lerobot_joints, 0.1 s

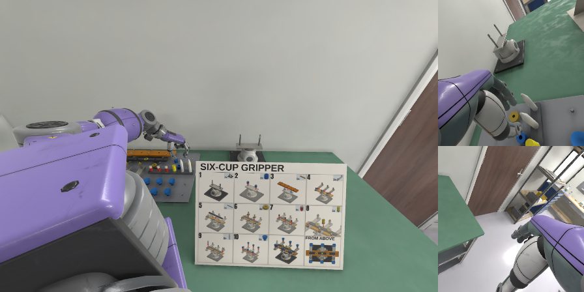R joints 25 133 37 110 119 -71 43, 422 -224 476, 0 0 -100, 100 0 0, 96, tips 15 -12 123, 21 106 124, 4 106 125, -13 107 122. L joints 121 120 -106 73 125 -56 -63, 219 681 108, 3 -1 -100, -100 5 -3, 30, tips 15 -25 124, 23 -70 125, 6 -70 125, -10 -40 66. Torso joints 433. Base. Head 63 32. Camera 126 80 519, 39 76 -52, 89 -45 0
{"right_j1.pos": 24.6, "right_j2.pos": 133.4, "right_j3.pos": 36.7, "right_j4.pos": 110.5, "right_j5.pos": 118.7, "right_j6.pos": -70.6, "right_j7.pos": 42.7, "right_grip.pos": 100, "right_thumb_x.pos": 14.9, "right_thumb_y.pos": -12.0, "right_thumb_z.pos": 123.1, "right_index_x.pos": 21.1, "right_index_y.pos": 105.6, "right_index_z.pos": 124.2, "right_middle_x.pos": 3.9, "right_middle_y.pos": 106.2, "right_middle_z.pos": 125.3, "right_ring_x.pos": -12.5, "right_ring_y.pos": 106.7, "right_ring_z.pos": 121.6, "left_j1.pos": 121.2, "left_j2.pos": 119.7, "left_j3.pos": -105.8, "left_j4.pos": 73.1, "left_j5.pos": 125.2, "left_j6.pos": -56.5, "left_j7.pos": -62.6, "left_grip.pos": 31, "left_thumb_x.pos": 15.1, "left_thumb_y.pos": -24.7, "left_thumb_z.pos": 124.0, "left_index_x.pos": 23.4, "left_index_y.pos": -69.6, "left_index_z.pos": 125.2, "left_middle_x.pos": 5.8, "left_middle_y.pos": -69.5, "left_middle_z.pos": 125.1, "left_ring_x.pos": -10.0, "left_ring_y.pos": -40.3, "left_ring_z.pos": 65.9, "t1.pos": 433.3, "forward.pos": 0.0, "left.pos": 0.0, "turn_left.pos": 0.0, "pan.pos": 63.1, "tilt.pos": 31.5}

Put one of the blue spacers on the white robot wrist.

{"right_j1.pos": 24.7, "right_j2.pos": 133.5, "right_j3.pos": 36.7, "right_j4.pos": 110.4, "right_j5.pos": 118.8, "right_j6.pos": -70.6, "right_j7.pos": 42.6, "right_grip.pos": 100, "right_thumb_x.pos": 14.9, "right_thumb_y.pos": -11.9, "right_thumb_z.pos": 123.1, "right_index_x.pos": 21.1, "right_index_y.pos": 105.6, "right_index_z.pos": 124.2, "right_middle_x.pos": 3.9, "right_middle_y.pos": 106.2, "right_middle_z.pos": 125.3, "right_ring_x.pos": -12.6, "right_ring_y.pos": 106.7, "right_ring_z.pos": 121.6, "left_j1.pos": 126.6, "left_j2.pos": 117.7, "left_j3.pos": -109.9, "left_j4.pos": 64.2, "left_j5.pos": 126.1, "left_j6.pos": -59.8, "left_j7.pos": -68.6, "left_grip.pos": 31, "left_thumb_x.pos": 15.3, "left_thumb_y.pos": -24.6, "left_thumb_z.pos": 124.0, "left_index_x.pos": 23.4, "left_index_y.pos": -69.7, "left_index_z.pos": 125.2, "left_middle_x.pos": 5.8, "left_middle_y.pos": -69.7, "left_middle_z.pos": 125.1, "left_ring_x.pos": -10.0, "left_ring_y.pos": -40.3, "left_ring_z.pos": 66.5, "t1.pos": 432.6, "forward.pos": -0.1, "left.pos": 0.0, "turn_left.pos": 0.0, "pan.pos": 63.0, "tilt.pos": 31.5}
